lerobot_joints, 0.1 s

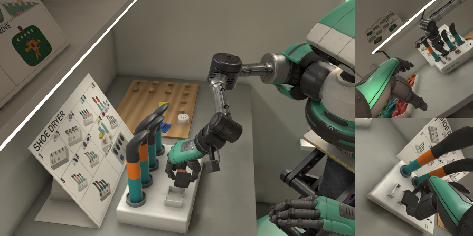R joints 115 13 -94 72 63 -105 90, 633 -77 125, -13 -14 -98, 76 -65 0, 21, tips 15 22 124, 15 72 125, 6 44 63, -10 42 56, -22 41 51. L joints 33 45 12 114 93 -66 -29, 553 246 201, 41 -46 -79, -53 59 -62, 96, tips 15 12 123, 21 -106 124, 4 -106 125, -13 -107 122, -28 -104 102. Torso joints 141. Base. Camera 1035 565 806, -43 -72 -54, -86 51 1
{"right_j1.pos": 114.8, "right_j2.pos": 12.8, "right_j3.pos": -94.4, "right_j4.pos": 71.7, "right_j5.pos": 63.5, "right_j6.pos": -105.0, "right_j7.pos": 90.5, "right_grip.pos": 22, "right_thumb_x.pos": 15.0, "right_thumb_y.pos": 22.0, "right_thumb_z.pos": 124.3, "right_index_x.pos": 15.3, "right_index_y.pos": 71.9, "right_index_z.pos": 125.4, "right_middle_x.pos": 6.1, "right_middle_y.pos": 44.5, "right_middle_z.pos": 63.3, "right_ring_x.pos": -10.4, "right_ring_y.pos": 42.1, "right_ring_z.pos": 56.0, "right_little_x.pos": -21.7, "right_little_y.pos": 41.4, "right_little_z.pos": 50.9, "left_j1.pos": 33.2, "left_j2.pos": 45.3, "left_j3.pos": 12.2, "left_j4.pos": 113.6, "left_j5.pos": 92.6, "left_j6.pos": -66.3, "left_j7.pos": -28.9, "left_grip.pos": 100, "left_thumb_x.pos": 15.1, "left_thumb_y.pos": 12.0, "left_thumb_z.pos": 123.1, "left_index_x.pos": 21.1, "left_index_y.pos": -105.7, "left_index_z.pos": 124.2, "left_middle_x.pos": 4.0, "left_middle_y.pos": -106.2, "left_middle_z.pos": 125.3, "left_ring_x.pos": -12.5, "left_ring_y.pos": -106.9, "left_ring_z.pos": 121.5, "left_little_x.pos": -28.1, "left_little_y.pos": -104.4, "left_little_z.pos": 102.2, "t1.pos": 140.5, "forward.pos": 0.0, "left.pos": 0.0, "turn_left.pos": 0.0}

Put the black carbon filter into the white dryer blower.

{"right_j1.pos": 113.2, "right_j2.pos": 9.0, "right_j3.pos": -95.0, "right_j4.pos": 64.5, "right_j5.pos": 62.2, "right_j6.pos": -102.6, "right_j7.pos": 88.5, "right_grip.pos": 6, "right_thumb_x.pos": 15.6, "right_thumb_y.pos": 33.0, "right_thumb_z.pos": 122.3, "right_index_x.pos": 15.8, "right_index_y.pos": 60.5, "right_index_z.pos": 123.3, "right_middle_x.pos": 6.1, "right_middle_y.pos": 44.5, "right_middle_z.pos": 63.2, "right_ring_x.pos": -10.6, "right_ring_y.pos": 42.4, "right_ring_z.pos": 55.8, "right_little_x.pos": -21.2, "right_little_y.pos": 41.4, "right_little_z.pos": 50.8, "left_j1.pos": 33.2, "left_j2.pos": 45.3, "left_j3.pos": 12.3, "left_j4.pos": 113.7, "left_j5.pos": 92.6, "left_j6.pos": -66.3, "left_j7.pos": -28.8, "left_grip.pos": 100, "left_thumb_x.pos": 15.0, "left_thumb_y.pos": 12.0, "left_thumb_z.pos": 123.1, "left_index_x.pos": 21.1, "left_index_y.pos": -105.7, "left_index_z.pos": 124.2, "left_middle_x.pos": 4.0, "left_middle_y.pos": -106.2, "left_middle_z.pos": 125.3, "left_ring_x.pos": -12.6, "left_ring_y.pos": -106.9, "left_ring_z.pos": 121.5, "left_little_x.pos": -28.1, "left_little_y.pos": -104.4, "left_little_z.pos": 102.2, "t1.pos": 140.4, "forward.pos": 0.0, "left.pos": -0.1, "turn_left.pos": 0.0}
